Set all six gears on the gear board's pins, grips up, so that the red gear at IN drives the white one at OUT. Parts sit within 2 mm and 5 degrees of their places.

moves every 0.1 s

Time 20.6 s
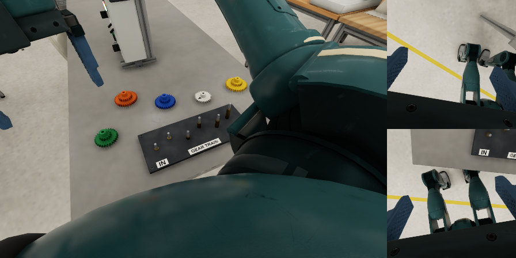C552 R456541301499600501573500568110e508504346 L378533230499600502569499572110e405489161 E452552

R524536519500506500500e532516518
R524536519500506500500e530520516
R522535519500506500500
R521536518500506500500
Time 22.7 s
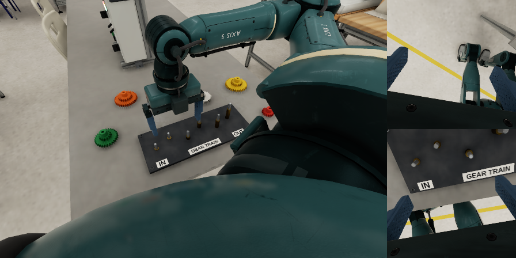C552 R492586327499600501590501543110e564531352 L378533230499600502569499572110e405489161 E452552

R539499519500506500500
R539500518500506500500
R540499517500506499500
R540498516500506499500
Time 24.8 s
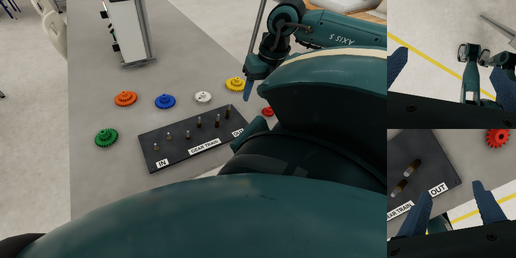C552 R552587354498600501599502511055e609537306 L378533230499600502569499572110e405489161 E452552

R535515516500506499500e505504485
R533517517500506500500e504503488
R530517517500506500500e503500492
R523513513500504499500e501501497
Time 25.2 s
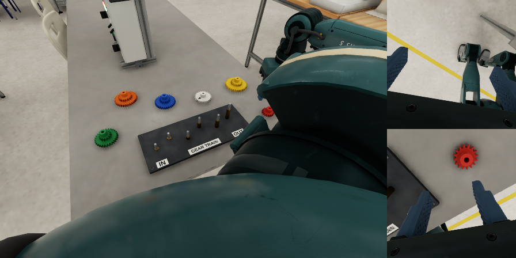C552 R567594361498600500600502502055e610538301 L378533230499600502569499572110e405489161 E452552

R515508508501503499500
R507504503
hold
R500500500500500500500
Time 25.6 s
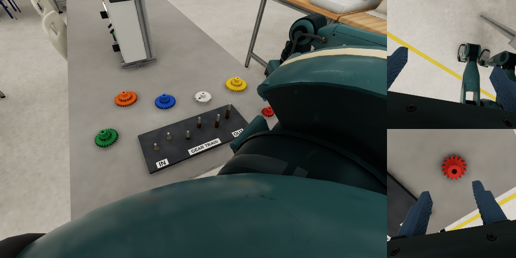C552 R571597363499600501600501500055e610538300 L378533230499600502569499572110e405489161 E452552

hold
R500501501500500500489
R502506501
R504512502
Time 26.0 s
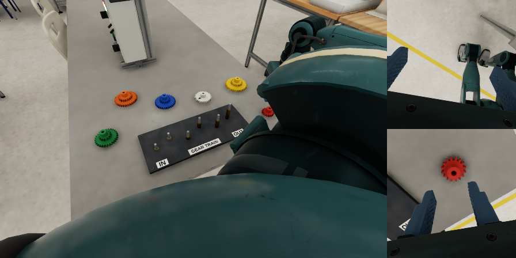C552 R572599363499600501600501499044e610538300 L378533230499600502569499572110e405489161 E452552

R504517503
R503522503
R502524503
R501523503e498505505
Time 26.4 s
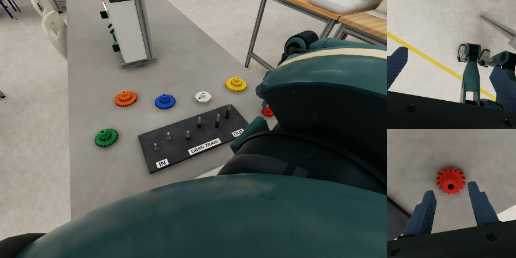C552 R573609365499600501600501500044e610538302 L378533230499600502569499572110e405489161 E452552

R501519502
R500515500
R500508500
R500502500
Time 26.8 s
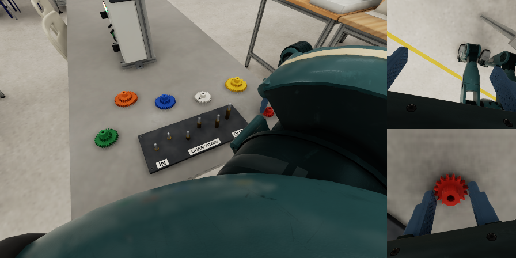C552 R573614365499600501600501500044e609539303 L378533230499600502569499572110e405489161 E452552

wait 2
R500500501500500500495
R500500502
R500500502500500500495
hold
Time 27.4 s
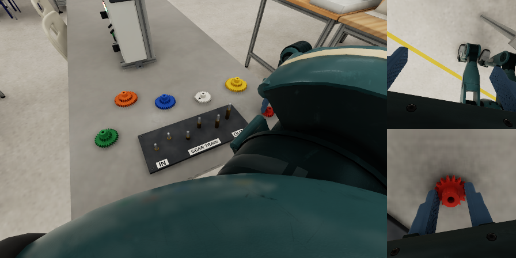C552 R573614366499600501600501499034e609539304 L378533230499600502569499572110e405489161 E452552

R500500500500500500495
hold
R500500500500500500495
hold
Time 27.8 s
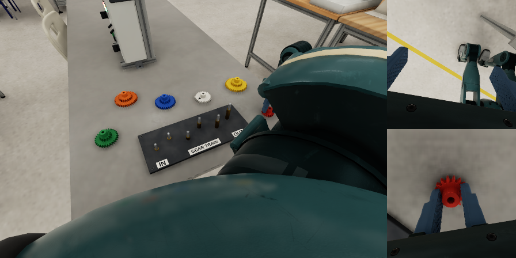C552 R573614366499600501600501499024e609539304 L378533230499600502569499572110e405489161 E452552

R500500500500500500495
hold
R500500500500500500495
hold
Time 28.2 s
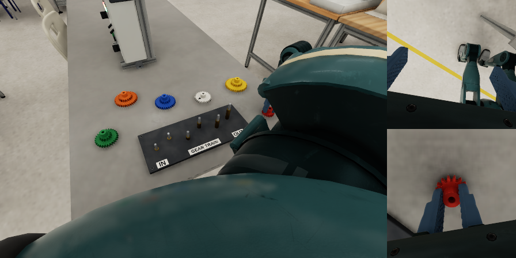C552 R573614366499600501600501499020e609539304 L378533230499600502569499572110e405489161 E452552

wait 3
R500497499
R501493499
R501486500500499500500
R501480501499498500500
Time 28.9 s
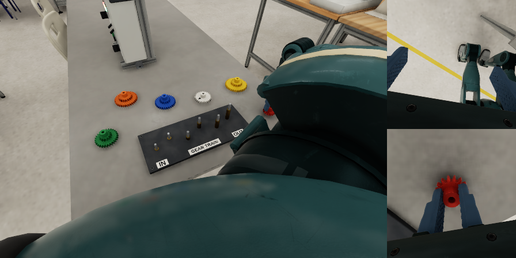C552 R573611366499600501600501500020e610538303 L378533230499600502569499572110e405489161 E452552

R502474500499497500500e501499497
R501469499500497500500e502501494
R491465496500496500500e502499496
R480465492500496500500e499499503
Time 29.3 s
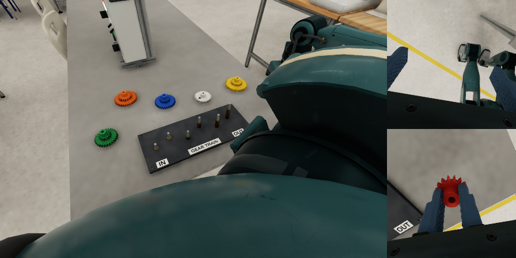C552 R572596365499600501600501505020e610537301 L378533230499600502569499572110e405488161 E452552

R468474487500496500500
R460485484500495500500
R455493483499495500500
R452497483499496500500e491499525
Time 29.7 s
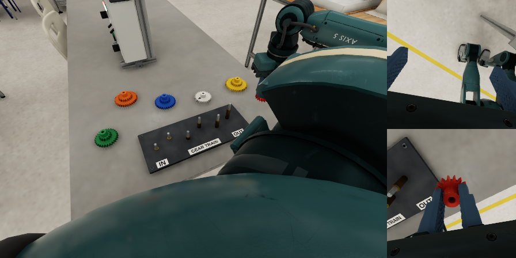C552 R556589359499600501599501512020e608536307 L378533230499600502569499572110e405489161 E452552

R453499482500496500500e489501526
R454499480500495501500e485501528
R454499481499495501500
R454500483499495500500
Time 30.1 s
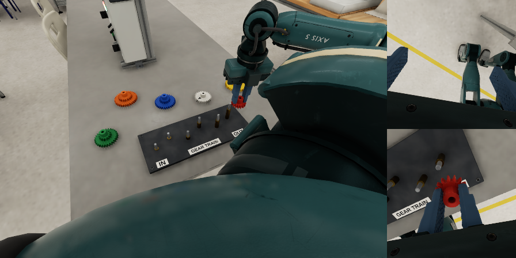C552 R535588351499600501598501519020e602536320 L378533230499600502569499572110e405488161 E452552

R454498483500495500500
R454497482500496501500
R454498480500496501500
R454501479500495500500
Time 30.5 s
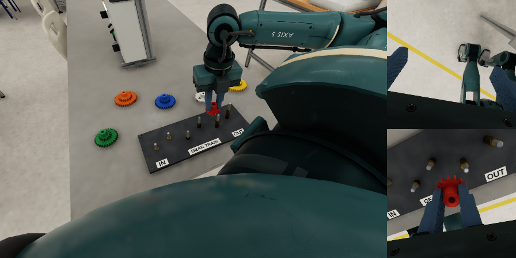C552 R514587343499600501597501525020e588534337 L378533230499600502569499572110e405488161 E452552

R454501478500495500500
R453500478500496501500
R454501478499496501500e447494526 Le500500500
R455502479499495501500
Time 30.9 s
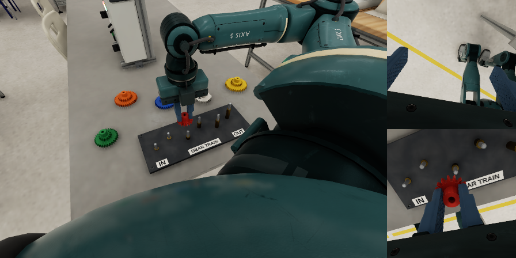C552 R494588333500600500595500532020e565532352 L378533230499600502569499572110e405488161 E452552

R455503481500495501500
R457506482500496500500
R468514487500496500500
R480522492500496501500
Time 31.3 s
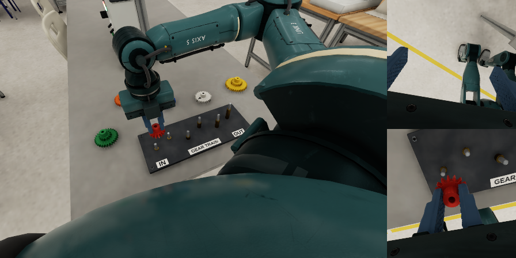C552 R476591326500600500592500539020e543532357 L378533230499600502569499572110e405488161 E452552

R491524496500497501500
R497521499
R500514500500499500500
R501508501500499500500
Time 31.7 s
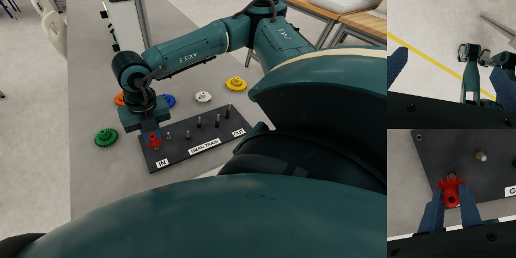C552 R474600325499600500591501542020e540536357 L378533230499600502569499572110e405488161 E452552

hold
hold
hold
R500501500
R500502501
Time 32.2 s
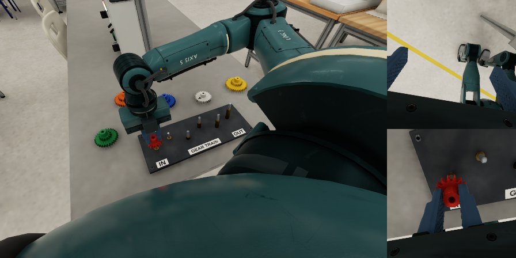C552 R474601325499600500591501542020e540537357 L378533230499600502569499572110e405488161 E452552

R500503502e500498500
R500504502e500498500
R500504502
R500503501501500500500
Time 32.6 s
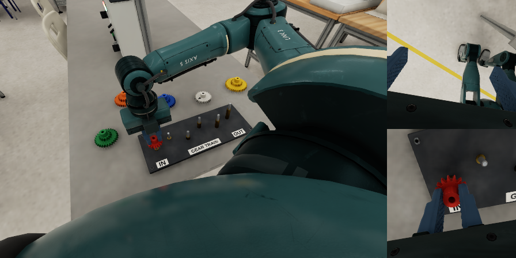C552 R474603326499600500591501542020e540537357 L378533230499600502569499572110e405489161 E452552

hold
R500500500
hold
hold
R499501500
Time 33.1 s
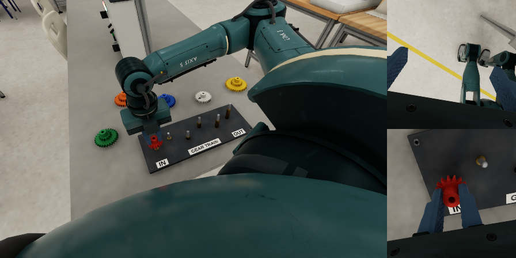C552 R474603326499600501591500542020e540537357 L378533230499600502569499572110e405489161 E452552

R499502500
R499502500
R499503500
R500504499
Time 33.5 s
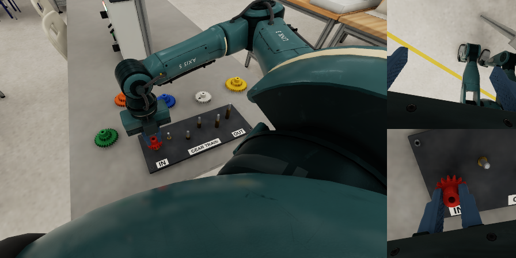C552 R473605326499600501591500542020e539537357 L378533230499600502569499572110e405489161 E452552

R500504499
R500503500
hold
hold
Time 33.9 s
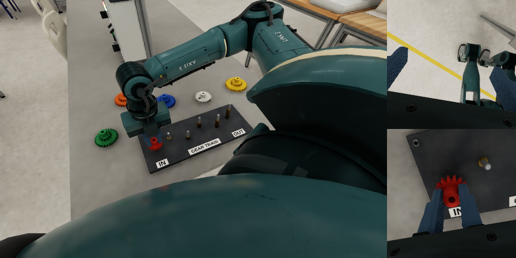C552 R473606326499600501591500542020e539538357 L378533230499600502569499572110e405489161 E452552

hold
R500502500
R500504500
R500506500
R500507500
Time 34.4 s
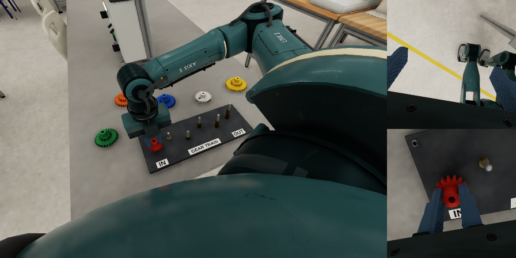C552 R473607326499600501591500542020e539538357 L378533230499600502569499572110e405489161 E452552

R500507500
R499507499
R499506499
R499504499
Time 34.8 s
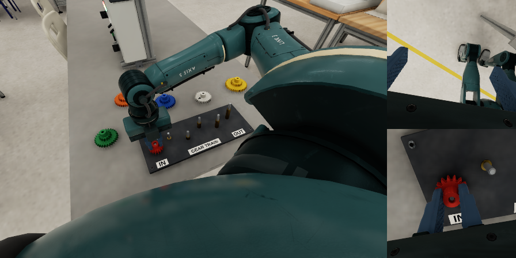C552 R473610326499600501591500542020e539540357 L378533230499600502569499572110e405489161 E452552

hold
hold
R499500499500499500522
hold
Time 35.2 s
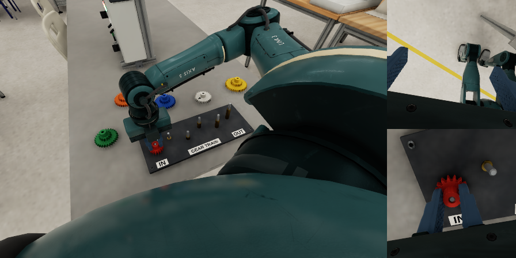C552 R473611326499600501591500542025e538540357 L378533230499600502569499572110e405489161 E452552

hold
hold
hold
hold
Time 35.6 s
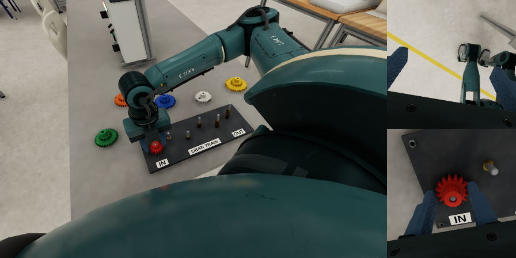C552 R473611326499600501591500542042e538540357 L378533230499600502569499572110e405489161 E452552

R500495500
R500489500
R499480501499500501503
R498473501
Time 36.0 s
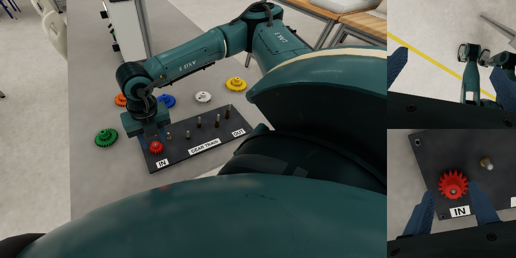C552 R473606326499600501591501542045e539538357 L378533230499600502569499572110e405489161 E452552

R490471502
R480474504
R470484508
R465495510e469496499
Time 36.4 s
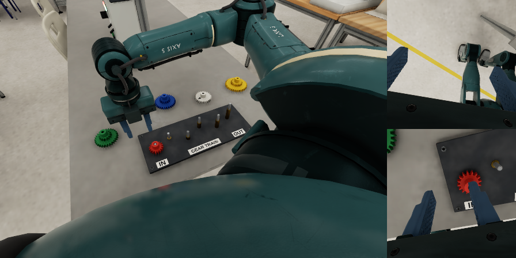C552 R463595329499600500591501542045e533534358 L378533230499600502569499572110e405488161 E452552

R463501511e467497497
R462502511
R462501511
R462500511
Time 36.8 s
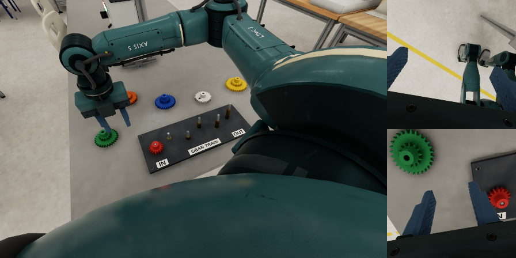C552 R446596334499600500591501542045e518534356 L378533230499600502569499572110e405489161 E452552

R461500510
R463502509
R471509507
R480515506
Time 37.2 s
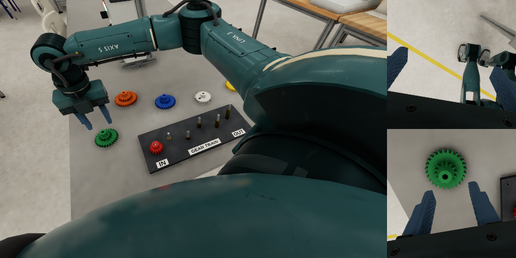C552 R433597337499600500591501542045e505535351 L378533230499600502569499572110e405489161 E452552

R489516503
R496513500
hold
R500502500
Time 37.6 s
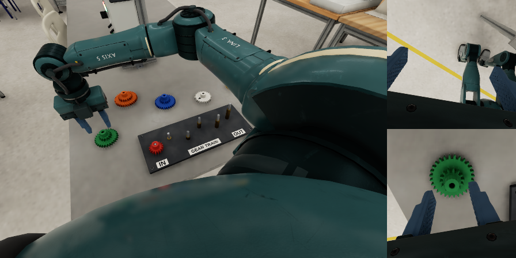C552 R430602338499600500591501542045e502538350 L378533230499600502569499572110e405489161 E452552

hold
hold
R501505500500500500495
R501510500
R501513500
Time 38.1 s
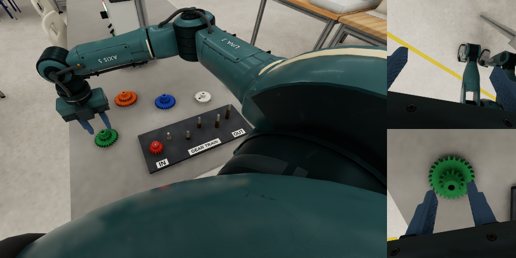C552 R430605338499600500591501542040e503539350 L378533230499600502569499572110e405489161 E452552

R500513500
R500513501
R500512501
R500507500
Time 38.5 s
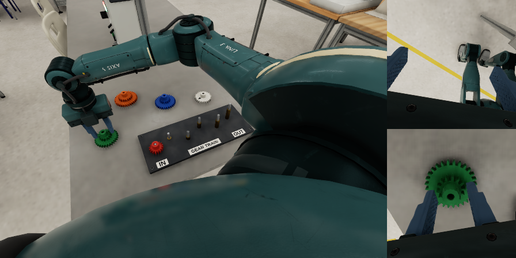C552 R430610338499600500591501542040e502542350 L378533230499600502569499572110e405489161 E452552

hold
hold
R500500500500500500495
hold
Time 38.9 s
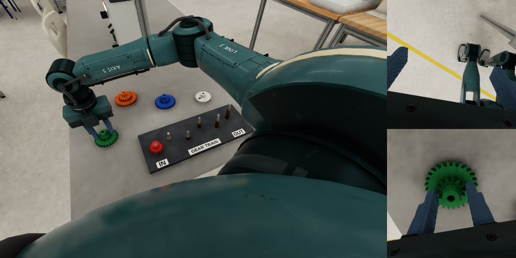C552 R430611338499600500591501542035e502542350 L378533230499600502569499572110e405489161 E452552

R500500500500500500495
R500500500500500500495
R500500500500500500495
R500500500500500500495
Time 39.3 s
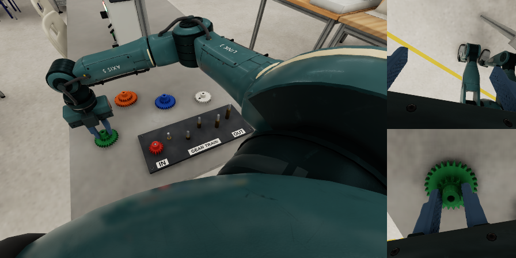C552 R430611338499600500591501542025e502542350 L378533230499600502569499572110e405489161 E452552

R500500500500500500495
R500500500500500500495
R500500500500500500495
hold
hold
R500500500500500500495
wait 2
R499497500
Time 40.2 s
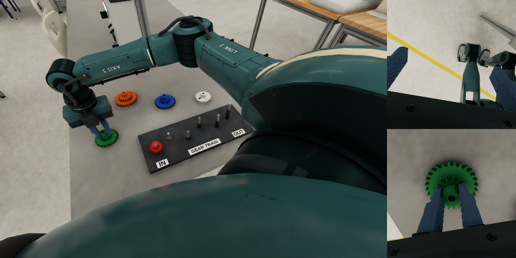C552 R430611338499600500591501542021e502542350 L378533230499600502569499572110e405489161 E452552

R499493500
R499487500
R499481500
R499475499
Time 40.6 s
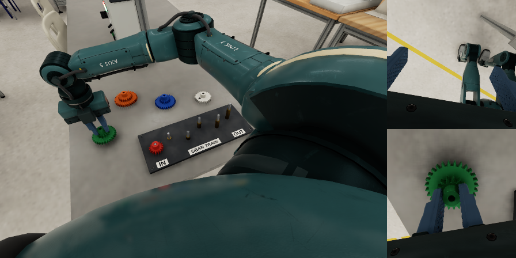C552 R430605338499600500591501542021e502540350 L378533230499600502569499572110e405489161 E452552

R499470499
R502466499
R508467500
R519476499500499499500
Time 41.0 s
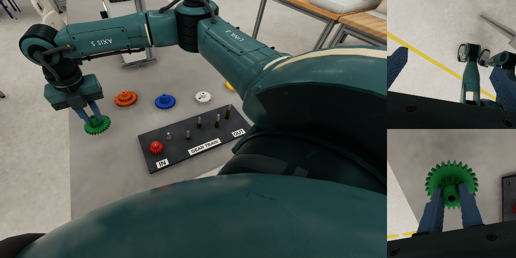C552 R431591338499600500591501542021e504533351 L378533230499600502569499572110e405489161 E452552

R529487499
R535496500
R537500501
R536501500e532498508
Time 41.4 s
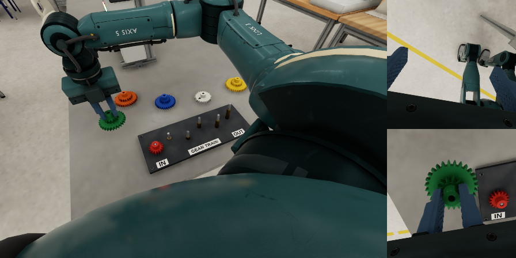C552 R445588338499600501590501543021e517532355 L378533230499600502569499572110e405489161 E452552

R535501499e531496506
R536501499
R537501499
R538501499
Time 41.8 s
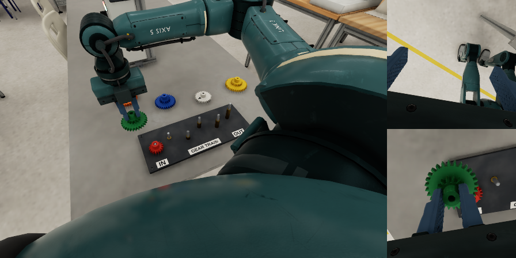C552 R461588337499600501590501543021e533531357 L378533230499600502569499572110e405488161 E452552

R537500500
R536501500
R534503499
R527511498
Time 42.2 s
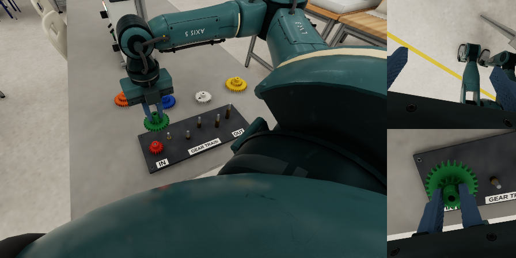C552 R477589336499600500590501543021e549532357 L378533230499600502569499572110e405488161 E452552

R519518499
R510520499
R503518499
R501513500
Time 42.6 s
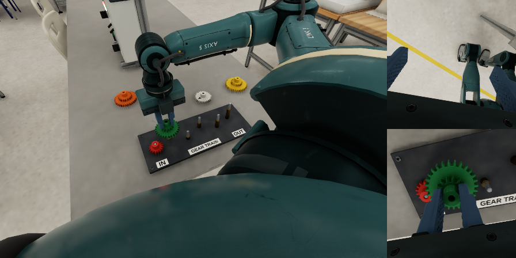C552 R483597336499600500590500543021e554535356 L378533230499600502569499572110e405488161 E452552

R500508501
hold
hold
hold
R500500500
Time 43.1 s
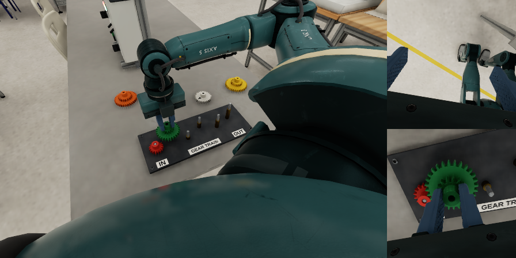C552 R483599336499600500590500543021e554535356 L378533230499600502569499572110e405488161 E452552

R500501500
R500503500
R499505500500501500500
R499505500
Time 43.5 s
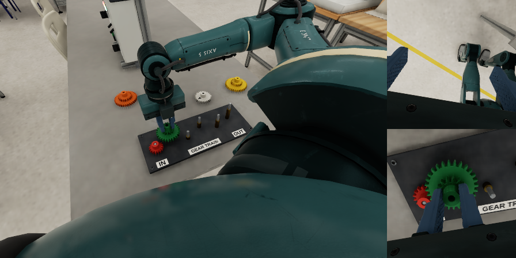C552 R483601336500600500591500543021e553536356 L378533230499600502569499572110e405488161 E452552

R499504500
R500503500
R500503501
hold
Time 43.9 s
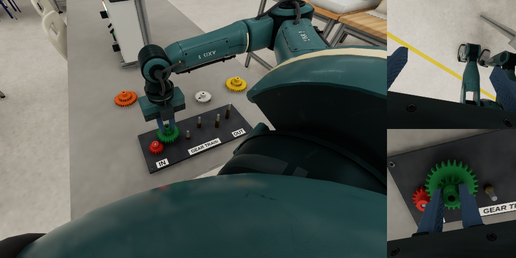C552 R483602336500600500591500542021e553537356 L378533230499600502569499572110e405488161 E452552

hold
hold
R500501500
R500502500
R500503501
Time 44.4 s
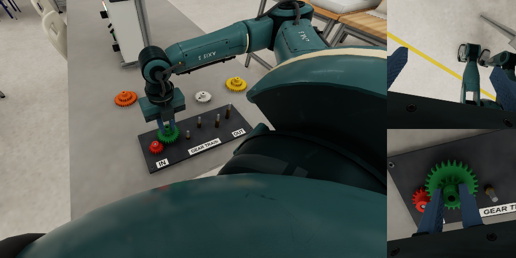C552 R483603336499600500591500543021e553537356 L378533230499600502569499572110e405488161 E452552

R500505501
R500506501
R500506501
R499505501
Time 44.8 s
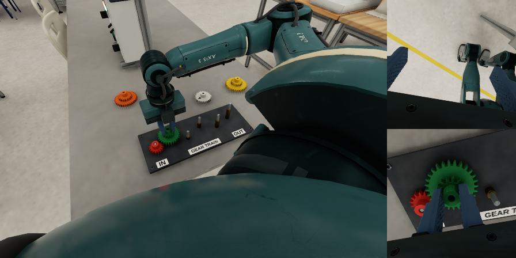C552 R483606336499600500591501543021e553538356 L378533230499600502569499572110e405488161 E452552

R499505501
R499504500
hold
R499501500
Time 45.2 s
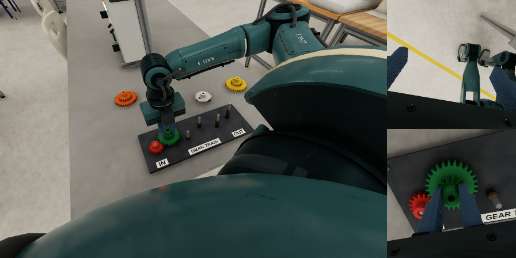C552 R483607336500600500591500542021e552538356 L378533230499600502569499572110e405488161 E452552

hold
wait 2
R499501500
R499502501
hold
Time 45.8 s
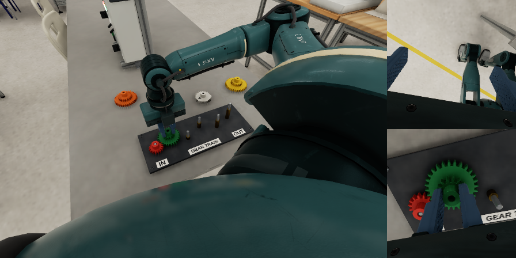C552 R483608336500600500591500542021e552538356 L378533230499600502569499572110e405488161 E452552

hold
R499501501500500500521
hold
hold
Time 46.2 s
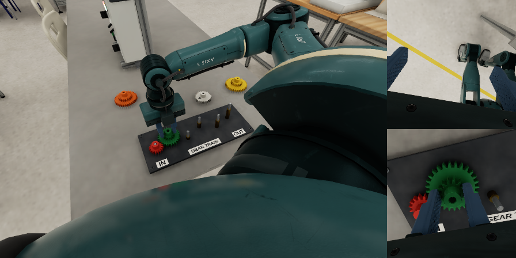C552 R482608337500600500591500542035e552539356 L378533230499600502569499572110e405488161 E452552

hold
hold
hold
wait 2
R500497500500501500503
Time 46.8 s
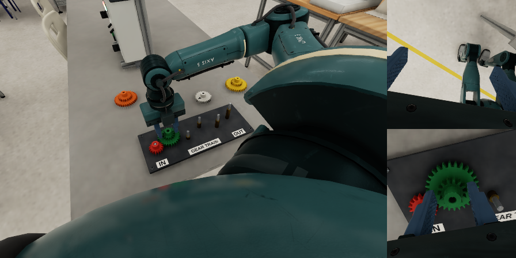C552 R482608336500600500591500542043e552539356 L378533230499600502569499572110e405488161 E452552

R500493500
R500487500500501501500e503491500
R501481501500502500500e503489500
R501473502500503500500
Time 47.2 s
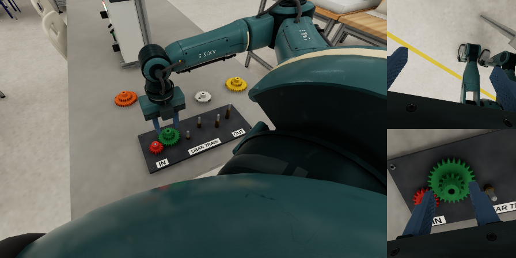C552 R483601337499600500592500540045e553536356 L378533230499600502569499572110e405488161 E452552

R503469504500504500500
R513473514500504500500
R524480525500505500500
R530490532500505500500
